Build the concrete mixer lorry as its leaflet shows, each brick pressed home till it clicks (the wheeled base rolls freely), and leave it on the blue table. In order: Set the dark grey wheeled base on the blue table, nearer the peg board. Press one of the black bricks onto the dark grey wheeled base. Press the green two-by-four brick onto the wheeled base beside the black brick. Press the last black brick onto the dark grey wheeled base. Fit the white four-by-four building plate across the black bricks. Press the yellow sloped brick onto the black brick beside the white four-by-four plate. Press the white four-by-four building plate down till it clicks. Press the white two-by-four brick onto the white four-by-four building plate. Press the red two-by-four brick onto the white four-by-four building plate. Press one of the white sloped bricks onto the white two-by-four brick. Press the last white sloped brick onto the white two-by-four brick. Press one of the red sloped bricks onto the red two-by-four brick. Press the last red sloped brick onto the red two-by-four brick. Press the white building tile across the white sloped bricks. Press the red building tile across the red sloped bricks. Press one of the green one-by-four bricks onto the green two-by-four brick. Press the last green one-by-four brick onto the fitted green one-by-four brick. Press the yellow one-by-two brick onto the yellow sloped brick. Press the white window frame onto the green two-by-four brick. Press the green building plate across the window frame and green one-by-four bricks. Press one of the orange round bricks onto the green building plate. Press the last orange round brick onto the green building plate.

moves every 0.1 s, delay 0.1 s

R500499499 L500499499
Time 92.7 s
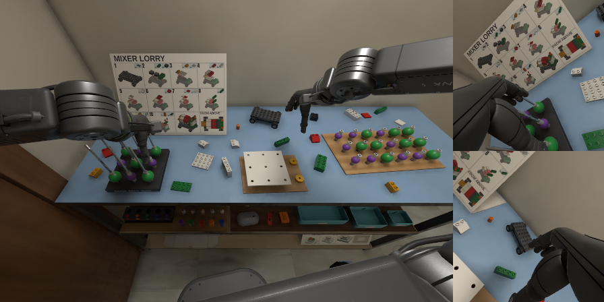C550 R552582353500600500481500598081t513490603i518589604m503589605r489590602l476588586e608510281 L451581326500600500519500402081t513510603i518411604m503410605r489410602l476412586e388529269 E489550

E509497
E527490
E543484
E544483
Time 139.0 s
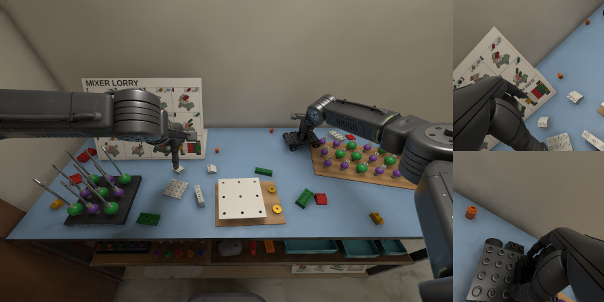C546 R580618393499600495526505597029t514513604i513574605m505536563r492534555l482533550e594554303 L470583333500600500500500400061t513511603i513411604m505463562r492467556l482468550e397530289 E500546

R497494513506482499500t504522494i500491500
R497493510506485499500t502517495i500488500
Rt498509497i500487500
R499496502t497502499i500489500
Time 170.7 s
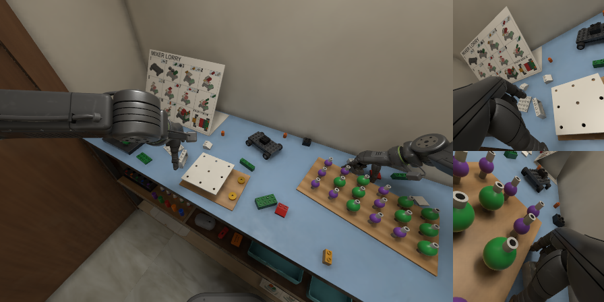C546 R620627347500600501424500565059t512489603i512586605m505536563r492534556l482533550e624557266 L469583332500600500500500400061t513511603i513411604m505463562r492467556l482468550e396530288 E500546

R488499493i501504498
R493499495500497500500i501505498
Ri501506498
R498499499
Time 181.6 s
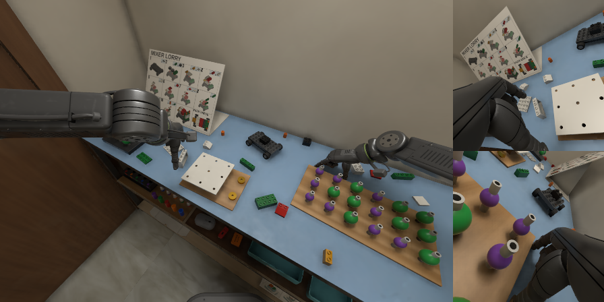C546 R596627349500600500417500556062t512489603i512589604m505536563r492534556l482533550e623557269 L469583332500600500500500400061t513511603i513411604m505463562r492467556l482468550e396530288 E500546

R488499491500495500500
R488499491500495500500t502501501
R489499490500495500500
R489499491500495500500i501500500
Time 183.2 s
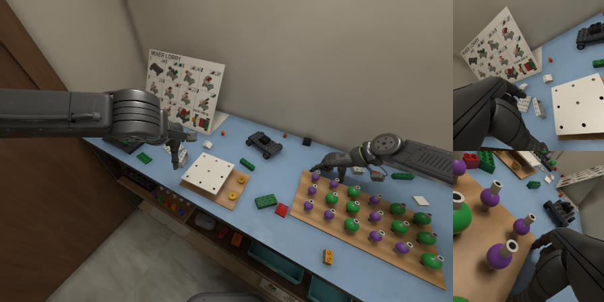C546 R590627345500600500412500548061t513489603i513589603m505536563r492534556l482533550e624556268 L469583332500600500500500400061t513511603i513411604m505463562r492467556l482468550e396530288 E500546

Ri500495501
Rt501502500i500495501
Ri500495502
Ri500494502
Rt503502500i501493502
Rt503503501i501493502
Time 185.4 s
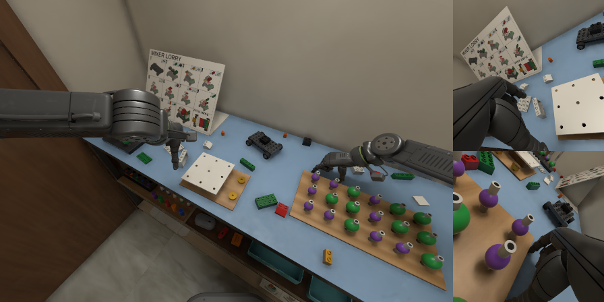C546 R590627345499600500412499548053t513493603i513581606m505536563r492534556l482533550e624556268 L469583333500600500500500400061t513511603i513411604m505463562r492467556l482468550e396530288 E500546

hold
Rt501499499
hold
Rt501500499
Rt502500500
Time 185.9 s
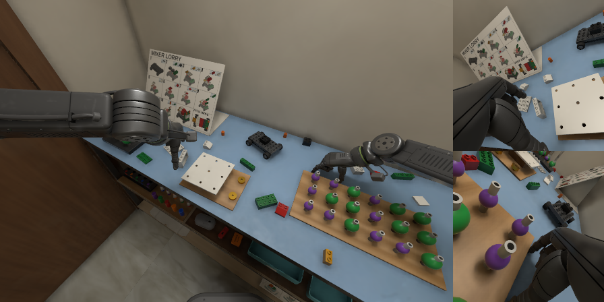C546 R590627345499600500412499548054t513492603i513581606m505536563r492534556l482533550e624556268 L469583333500600500500500400061t513511603i513411604m505463562r492467556l482468550e396530288 E500546

Rt502501500
Rt502502500
Rt501502500i501494501
hold
hold
hold
hold
hold
hold
Rt501500500
Rt502500500
hold
Rt503500500
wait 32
Ri500495501
hold
hold
hold
hold
hold
hold
hold
hold
hold
hold
hold
hold
hold
hold
hold
Rt502502502 L499501498500501500500i500501500
R502499501t499513503i500492501 L498507495500507500500t500498501e494502495
R504494504t499517502i500489500 L497514492500514500500t500488503i500512503m500500499r500499499l500500499e488508491
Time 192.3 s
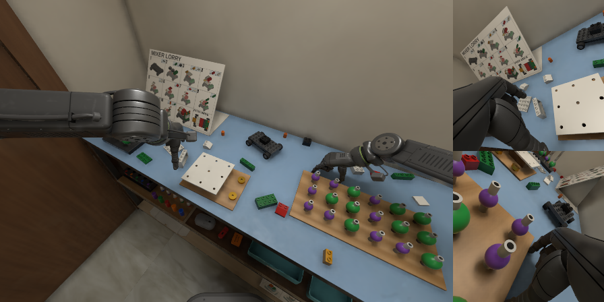C546 R590627345499600500412499548053t514493603i513581606m505536563r492534556l482533550e624556268 L469583333500600500500500400061t513511603i513411604m505463562r492467556l482468550e396530288 E500546

R504480504t499514501 L495520489500520500500t500498501i500503501m500501500e483513487
R501464503499501499500t499508499i500493499 L495523488500523500500t500498501e480517485
R500447501500503499500t500510499i501490499m500500499r500500498l500500499 L494524487500524500500m500500501l501500500e480519484
R499436499500506499500t500498500i499500500m500500499r500500499l501500500e505480489 L494525486500524499500r500500501e481518483
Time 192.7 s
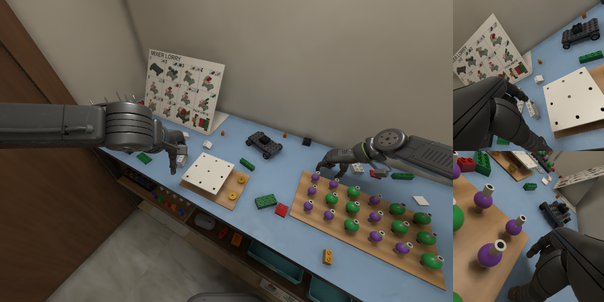C546 R591622346500600500412500548032t513509605i513570606m505536563r492534556l482533550e624555267 L468588330500600500483500402053t513506605i513417606m505464562r492466555l482467550e392533284 E500546

R499430499500509499500t500504500i500495500e505480487 L494524487500524499500
R499428499500512500500t499497500i499504500m500500501l500500501e504480488 L494523488500523499500
R498428500500514500500m500500501 L495519489500519500500
R499427499500515500500 L496515491500515500500
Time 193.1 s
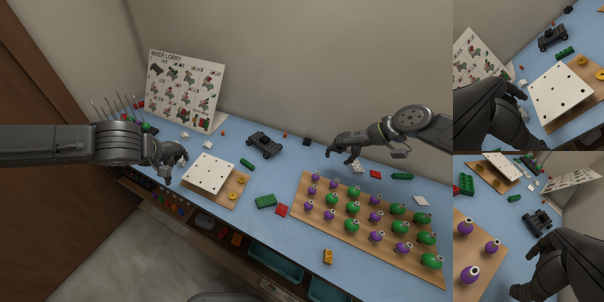C546 R591602346501600500417501555026t513512605i513565606m505536562r492534555l483533550e626549263 L467596326500600500458500409054t513506605i513416605m505463563r492466556l483467550e387538280 E500546

R499427499500515500500t500499500 L498510494500510500500
R498428498500515500500
R493431492500514500500 L499502498
R487436483499515500500
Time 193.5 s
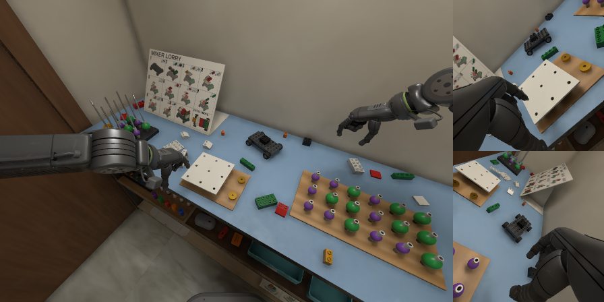C546 R591579346501600500427500568030t512510605i512569605m505536563r492534555l482533550e626544260 L466599324500600500446500416054t513506605i513416605m505463563r492466556l483467550e384541277 E500546

R478449469499515500500
R469463456500515500500
R463479447500515500500
R459489442500515500500
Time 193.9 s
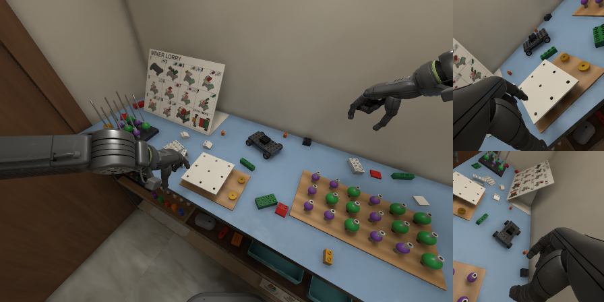C546 R586562339501600500438501579030t513510605i512569605m505536563r492534555l482533550e627542256 L466600324500600500446500416054t513506605i513416605m505463563r492466556l483467550e384541277 E500546

R457496442500515500500
R456499445500514500500
R457501462499514501500
R463502484499514501500e496486512
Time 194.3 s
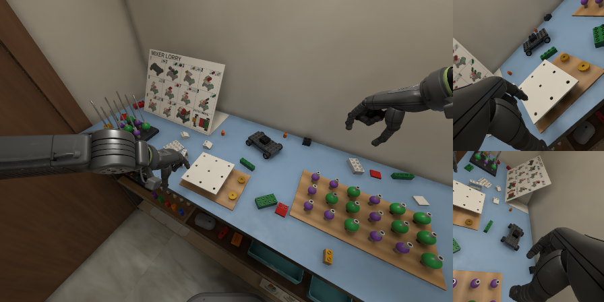C546 R573559322501600500452500588030t513510605i512569605m505536563r492534555l482533550e629544249 L466600324500600500446500416054t513506605i513416605m505463563r492466556l483467550e384541277 E500546

R481509510499514501500e494485518
R500519528499515500500
R511534529500514500500
R512547521500514500500
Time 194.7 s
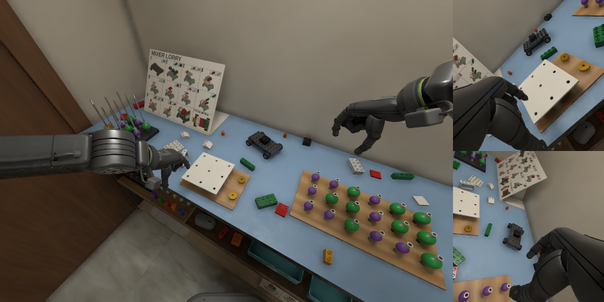C546 R565562321501600499467501594030t513510605i512569605m505536563r492534555l482533550e628541253 L466600324500600500446500416054t513506605i513416605m505463563r492466556l483467550e385541277 E500546

R508549510501512500500
R504544503501509500500
R501529500501506500500
R500516499
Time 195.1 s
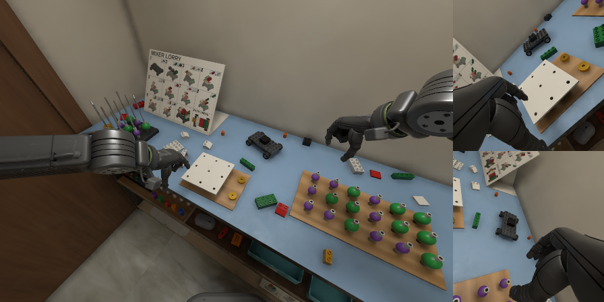C546 R568575327501600499480501598030t513510605i512569605m505536563r492534555l482533550e628544254 L466600324500600500446500416054t513506605i513416605m505463563r492466556l483467550e384541277 E500546

hold
hold
hold
hold
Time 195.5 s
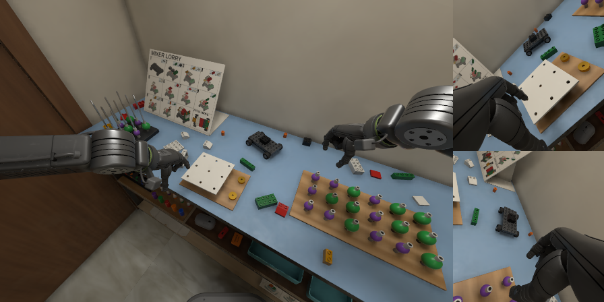C546 R568580327501600500483501598030t513510605i512569605m505536563r492534555l482533550e628545253 L466600324500600500446500416054t513506605i513416605m505463563r492466556l483467550e384541277 E500546

hold
hold
R500500499
hold
R501500499 L499499498
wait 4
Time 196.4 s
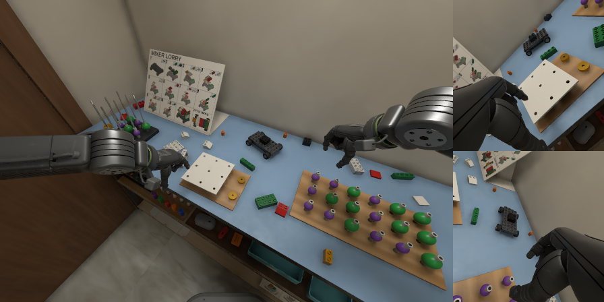C546 R569580327501600500482501598030t513510605i512569605m505536563r492534555l482533550e628545253 L466600324500600500446500416054t513506605i513416605m505463563r492466556l483467550e384541277 E500546

B500499497
B499498487
B499496472
L501499499 B498493458
B498491446
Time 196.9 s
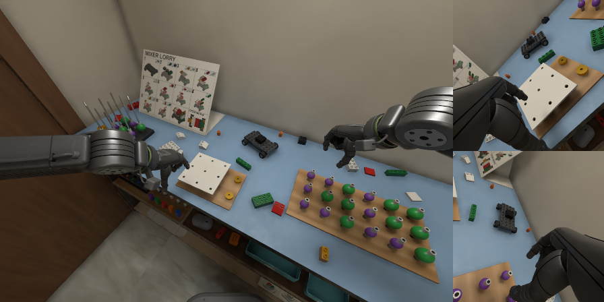C546 R569580327501600499483501598030t513510605i512569605m505536563r492534555l482533550e630545251 L466600324500600500446500416054t513506605i513416605m505463563r492466556l483467550e386541278 E500546

B497490436
B496489428
B496488424
B496488424
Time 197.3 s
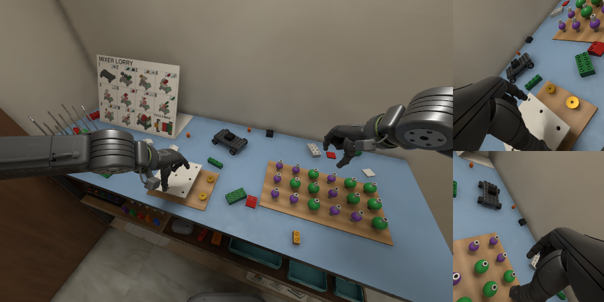C546 R569580326501600499482501598030t513510605i512569605m505536563r492534555l482533550e629545253 L466600324500600500446500416054t513506605i513416605m505463563r492466556l483467550e384541276 E500546

B497488427
B497489432
B497491441
B497493452
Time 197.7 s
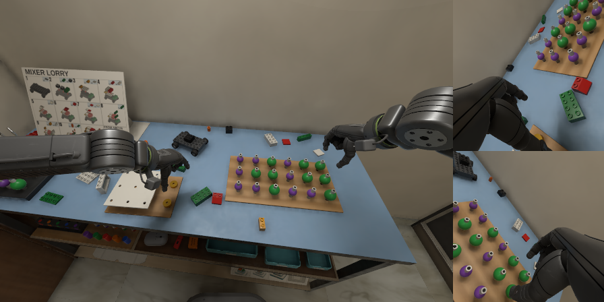C546 R569580327500600500482500598030t513510605i512569605m505536563r492534555l482533550e628545253 L466600324500600500446500416054t513506605i513416605m505463563r492466556l483467550e384541277 E500546

B498495465
B499497480
R498499500
hold
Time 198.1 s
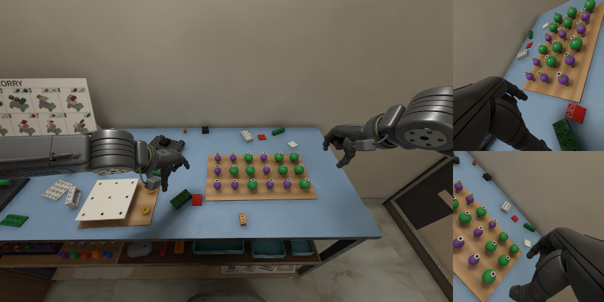C546 R569580327500600500482500598030t513510605i512569605m505536563r492534555l482533550e628545253 L466599324500600500446500416054t513506605i513416605m505463563r492466556l483467550e384541277 E500546

hold
hold
hold
hold
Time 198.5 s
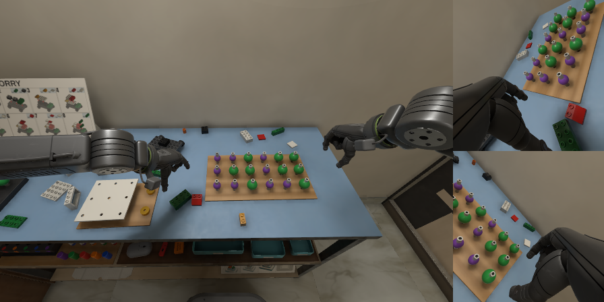C546 R569580327501600500482501598030t513510605i512569605m505536563r492534555l482533550e629545253 L466600324500600500446500416054t513506605i513416605m505463563r492466556l483467550e384541277 E500546

hold
L496519495500507500500
L494537492500513500500
L492546490500516500500
